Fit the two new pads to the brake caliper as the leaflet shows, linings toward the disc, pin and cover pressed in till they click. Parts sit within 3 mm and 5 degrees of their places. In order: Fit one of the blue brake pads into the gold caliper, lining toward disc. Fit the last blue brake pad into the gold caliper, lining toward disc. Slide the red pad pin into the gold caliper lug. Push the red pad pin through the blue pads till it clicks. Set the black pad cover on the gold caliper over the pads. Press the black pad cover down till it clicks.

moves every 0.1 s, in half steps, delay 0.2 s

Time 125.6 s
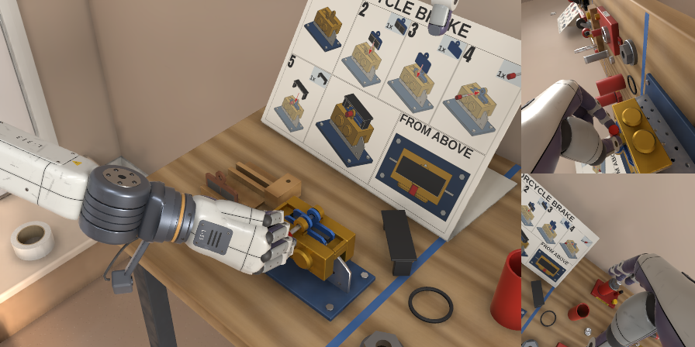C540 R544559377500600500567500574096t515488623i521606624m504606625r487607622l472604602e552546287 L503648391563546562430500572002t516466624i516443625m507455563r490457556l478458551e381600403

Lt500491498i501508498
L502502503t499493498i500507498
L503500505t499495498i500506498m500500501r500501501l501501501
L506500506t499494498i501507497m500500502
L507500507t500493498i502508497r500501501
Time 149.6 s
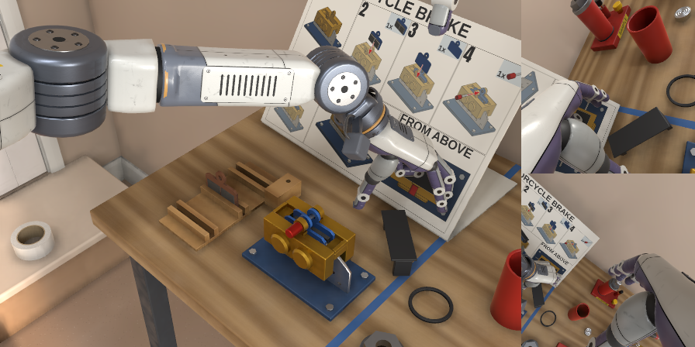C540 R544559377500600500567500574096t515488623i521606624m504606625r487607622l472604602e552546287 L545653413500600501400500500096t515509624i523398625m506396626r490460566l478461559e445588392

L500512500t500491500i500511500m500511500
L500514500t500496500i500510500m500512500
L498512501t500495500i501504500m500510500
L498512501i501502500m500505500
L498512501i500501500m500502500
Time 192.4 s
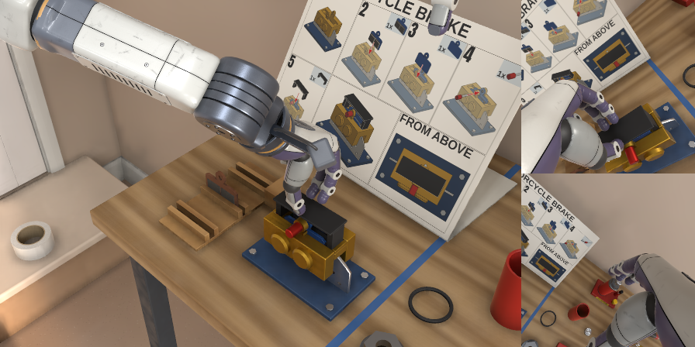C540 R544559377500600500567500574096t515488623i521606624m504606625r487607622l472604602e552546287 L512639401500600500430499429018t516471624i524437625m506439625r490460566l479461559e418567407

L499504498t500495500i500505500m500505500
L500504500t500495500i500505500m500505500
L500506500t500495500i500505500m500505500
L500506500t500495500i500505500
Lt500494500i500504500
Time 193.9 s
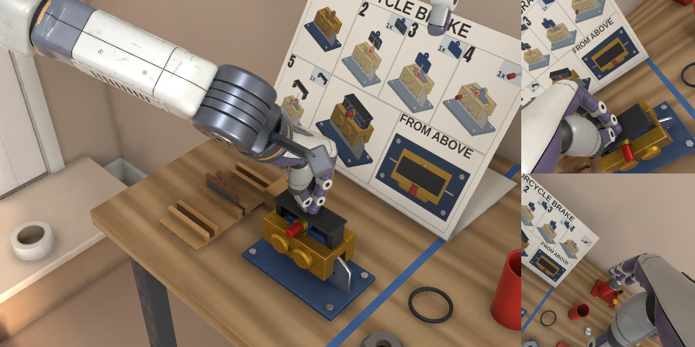C540 R544559376500600500568500574096t515488623i521606624m504606625r487607622l472604602e552546287 L512641400500600499430500429000t514453623i522452624m505453624r490460560l479460555e418568407

L497518507t505472484l500499498
Lt504475487i496511495m500512493
L497520502i496510495m500511493r499499499l500499499
L496520505t505476487
Lt506475486i499513493m500512492r500498499
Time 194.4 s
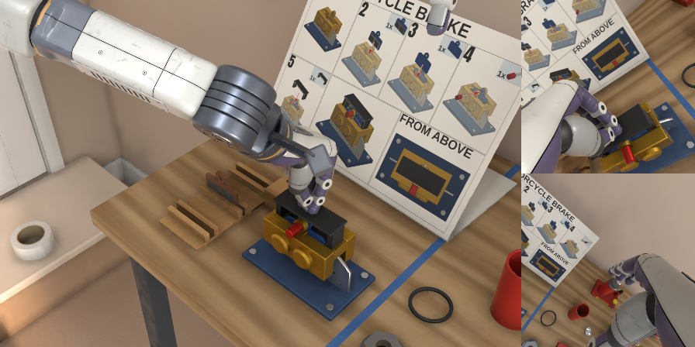C540 R543559376500600500567500574096t515488623i521606624m504606625r487607622l472604602e552546287 L512641401501600499430500429000t514453622i523454624m505453624r490459557l479459552e418569407

Lt507473484i500513493m500513491
Lr500499499
Lm499513492
L497516499t505474485
L497512499
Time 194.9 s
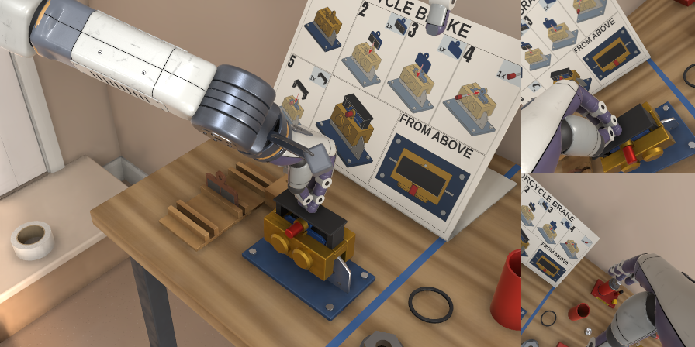C540 R543559377500600500567500574096t515488623i521606624m504606625r487607622l472604602e552546287 L512641401501600500430500428000t514452622i522454623m506452624r490457556l478459551e417569407

L499508498i496512494
L498502497e500492500
L499496496
L501490497t504477487i495510495m499512493
L501488502t503478488i495509495
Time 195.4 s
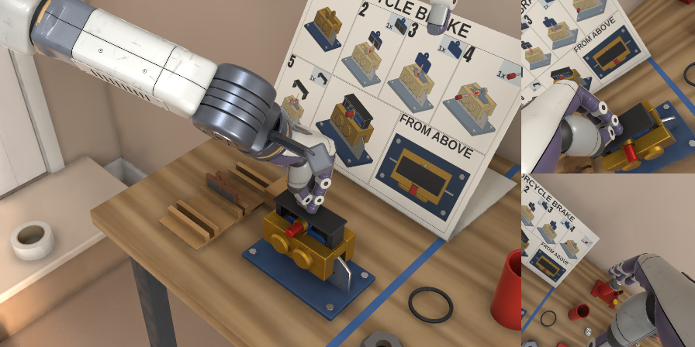C540 R543559377500600500567500574096t515488623i521606624m504606625r487607622l472604602e552546287 L511641401500600499430500428000t515451622i525454624m506452624r490457556l478459551e417568407

L496488505m499512493
L494492506t504476486i495511494m500513492
Lt505475486i496513494
Li497514493
Lm500513492
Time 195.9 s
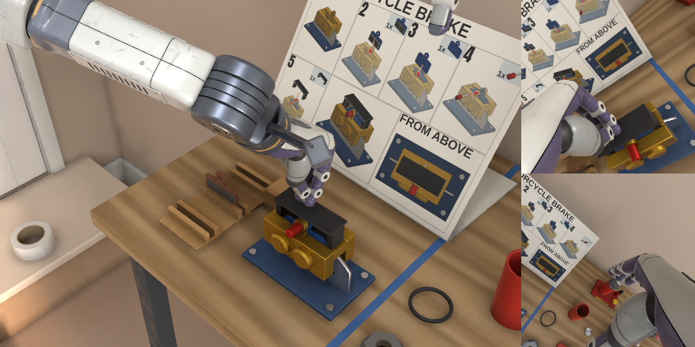C540 R544559377500600500567500574096t515488623i521606624m504606625r487607622l472604602e552546287 L511639402500600499430499428000t514451621i521453624m505452624r490457556l478459551e417567407

Lt504479487i495511494m500512493
Lt504479488i495510495
L499500503t502488493i497504498m500505496r500501501l500500501
L496500505t500511501i499488502m501488501r500500504l501501504
L493502507t500527504i501474502m501475502r500501506l501502507
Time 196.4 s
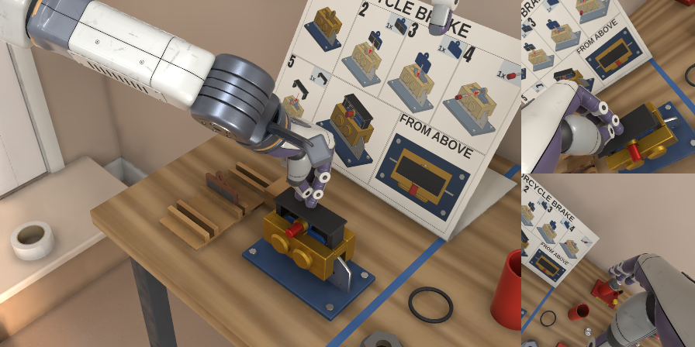C540 R544559377500600500567500574096t515488623i521606624m504606625r487607622l472604602e552546287 L511639402500600499430499428000t516449621i525454624m505453623r490457556l478459551e416566407

L493502507t500533504i500473501m501472502r500502508l500501504
L494504509t499530504i500484500
L494506509i499491499l500500502
L496508508l501501503
L494510506
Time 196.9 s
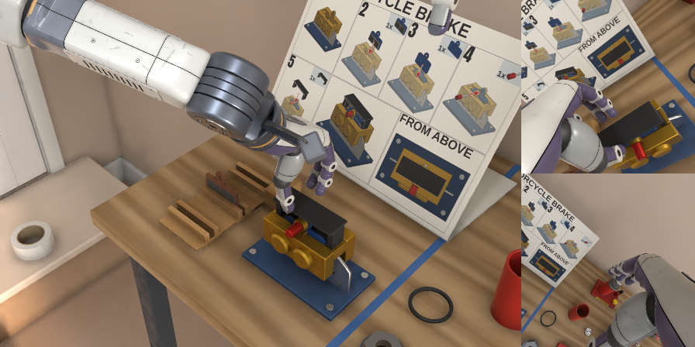C540 R544559377500600500567500574096t515488623i521606624m504606625r487607622l472604602e552546287 L510639403500600499430499428041t515481625i525427625m506423625r490460565l478460557e415567407

L498512504
L498512501
L502512499
L502510499
L501508502
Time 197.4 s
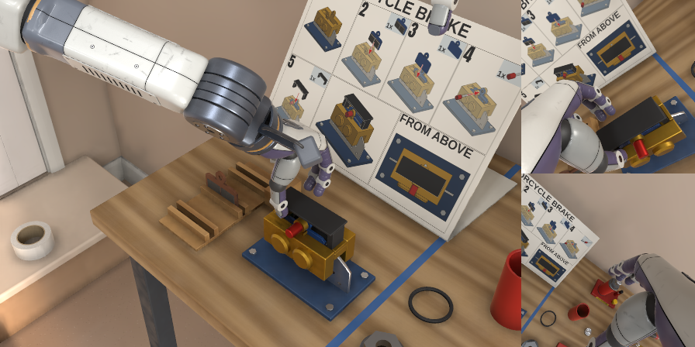C540 R544559377500600500567500574096t515488623i521606624m504606625r487607622l472604602e552546287 L509642404500600499430499428047t515484625i524423625m506422625r490460566l479461560e414568407

hold
L500502500
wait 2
Lt500493499i500504500m500505500
hold
Lt500494500i500504500m500505500
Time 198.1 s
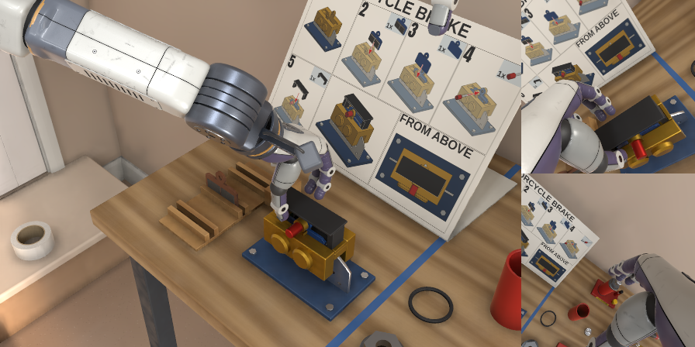C540 R544559377500600500567500574096t515488623i521606624m504606625r487607622l472604602e552546287 L509643405500600499430499428047t515484625i524423625m506422625r490460566l479461560e414569407

Lt500497500i500504500m500505500
Lt500502500i500504500m500504500
Li500504500m500505500
Lt500501500i499499500m499500500
Lt500494499i499501500m500502499l500500499
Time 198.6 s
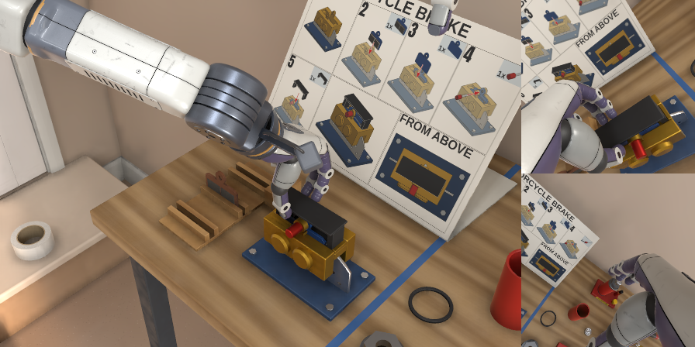C540 R544559377500600500567500574096t515488623i521606624m504606625r487607622l472604602e552546287 L509643404500600499430499428035t515479624i524429625m507429625r490460566l479461560e414569407

Lt501489498i499503499m500504498r500500497l500500498
Lt501487498i500505499m500506498l500500497
Lr500500497
Li499505499m500507498r500500497l501499497
Lt501489498r500500497
Lr500500497l501499498
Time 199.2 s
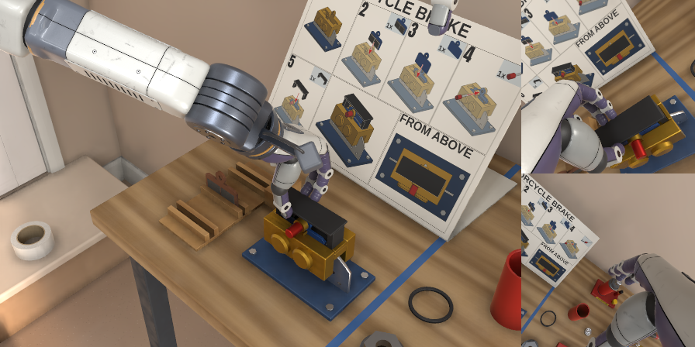C540 R544559377500600500567500574096t515488623i521606624m504606625r487607622l472604602e552546287 L509643404500600499430499428032t515477624i524430625m506430625r490460563l479461557e415569407

Li500505499r500500497l500500498
hold
Lr500499498l500500498
L500498500
hold
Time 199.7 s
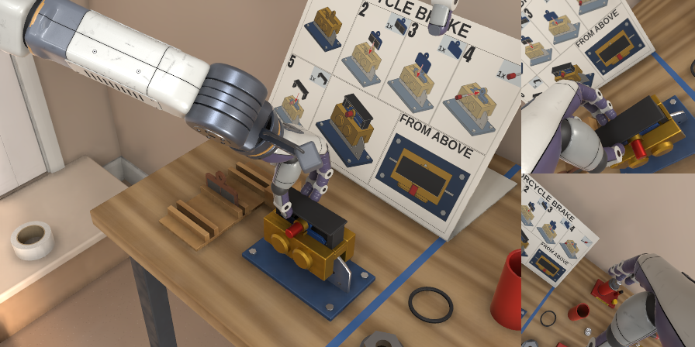C540 R544559377500600500567500574096t515488623i521606624m504606625r487607622l472604602e552546287 L509643404500600499430499428032t515477624i524430625m507430625r490460558l479460553e414569407

Lr499499499l500499499
L502498499
L500496500
Lr500499499l500499499
L499496498
L499496498
L500496500
L500496500
hold
L500496500t501488498i499506499m499508498r500499500
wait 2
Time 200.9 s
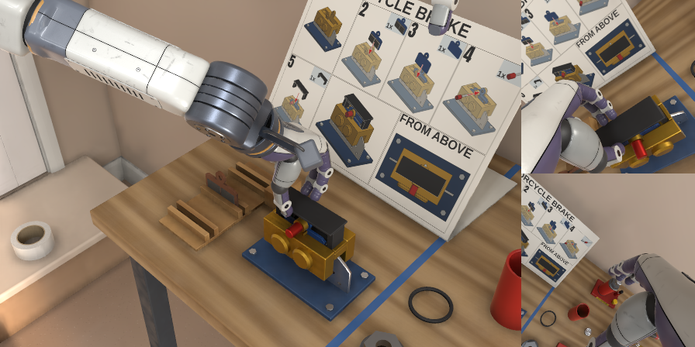C540 R544559377500600500567500574096t515488623i521606624m504606625r487607622l472604602e552546287 L509642404500600499430499428031t515476624i524430625m506430625r490457556l478458551e414569407

hold
Lt501489498i500505499m500506498
L499500498t500496499i500502500m500503499
L499498498t500501500i500499500m500499500
L499494498t500503500i500497500m500497500
L499484498t500505500i500495500m500496500e497484499
L499472498t500513500i500486500m500486500r500502503l500501503
L498460501t500523500i500476500m500476500r500503504
L496452505t500529498i500472499m500470499r500502507l501502506
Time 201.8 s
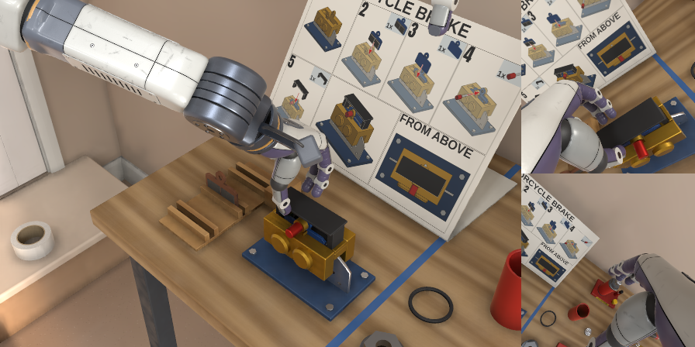C540 R544559377500600500567500574096t515488623i521606624m504606625r487607622l472604602e552546287 L509640404500600499430500428040t515481624i524426625m506426626r490457556l478458551e414568407

L493452504500498500500m500479499l500501503
L491450501r500500504
L486450500500498500500i500497500r500500502l500500502e481470500
L479448502r500500502
L476452504500498500500
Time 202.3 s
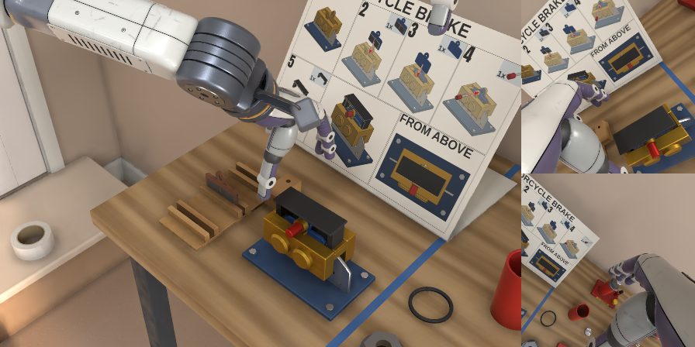C540 R544559377500600500567500574096t515488623i521606624m504606625r487607622l472604602e551546287 L508629405500600500431500428096t515511623i524395624m506394625r490460564l478460556e411562407

L473458506r500500501l500500501
L473462506l500500501
L471466507500498500500l501501502
L468474506
L467478508
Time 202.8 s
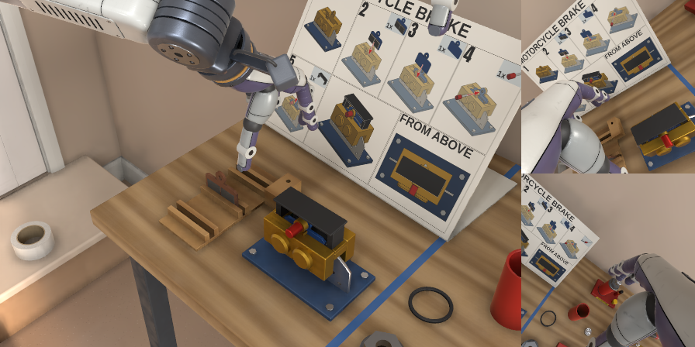C540 R544559377500600500567500574096t515488623i521606624m504606625r487607622l472604602e552546287 L501618406500600500432500427096t515512623i524396625m506394625r490460566l478460559e404557408

L468482506
L473486506498498501500
L483492504
L494496502
hold
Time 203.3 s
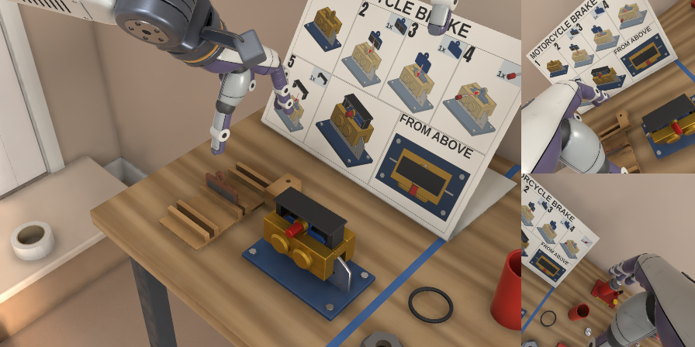C540 R544559377500600500567500574096t515488623i521606624m504606625r487607622l472604602e552546287 L494613407500600499433500426096t515512623i524396625m506394625r490460566l479461560e396555408

hold
hold
hold
hold
hold
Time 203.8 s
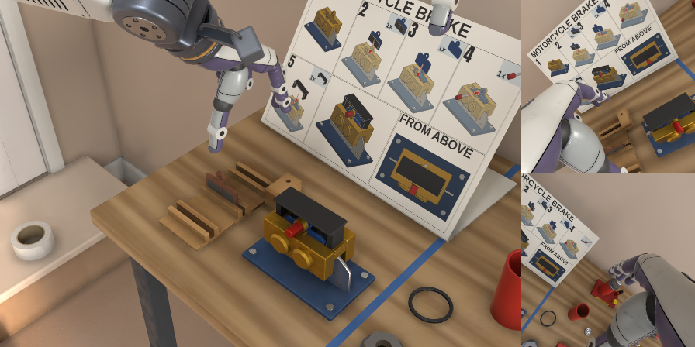C540 R544559377500600500567500574096t515488623i521606624m504606625r487607622l472604602e552546287 L494613407500600499433499426096t515512623i524396625m506394625r490460566l479461560e395555408

hold
hold
hold
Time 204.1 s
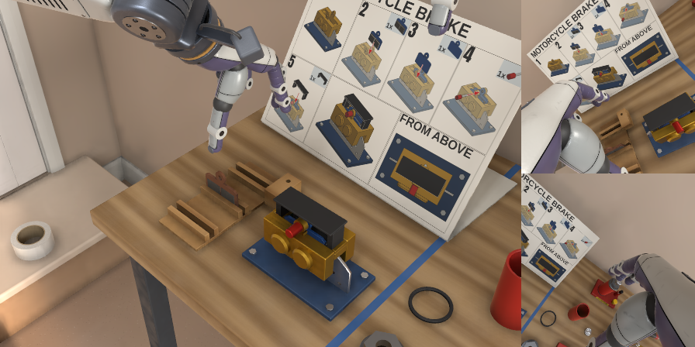C540 R544559377500600500567500574096t515488623i521606624m504606625r487607622l472604602e552546287 L494613407500600499433499426096t515512623i524396625m506394625r490460566l479461560e395555408

hold
hold
hold
hold
hold
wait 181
done
